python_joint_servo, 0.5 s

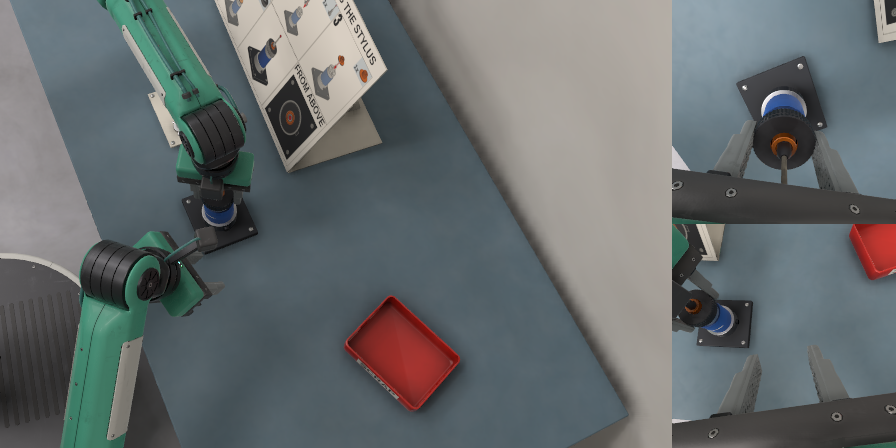R joints 29 33 -37 132 -146 99 34, 509 -148 184, 48 18 -86, 36 -93 0, 46. L joints 72 18 -87 92 72 -88 -38, 561 6 106, 0 1 -100, 93 -38 0, 54. Torso joints 747. Camera 483 -502 1232, 21 34 -92, 95 -28 11
right.servo_j([0.511, 0.579, -0.651, 2.300, -2.555, 1.736, 0.601])
right.gripper.move(0.046)
left.servo_j([1.251, 0.317, -1.521, 1.614, 1.255, -1.541, -0.661])
left.gripper.move(0.054)
torso.move(0.747)

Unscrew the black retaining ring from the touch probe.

right.servo_j([0.509, 0.580, -0.652, 2.300, -2.557, 1.733, 0.601])
left.servo_j([1.155, 0.312, -1.399, 1.618, 1.166, -1.620, 0.438])
left.gripper.move(0.046)
torso.move(0.748)
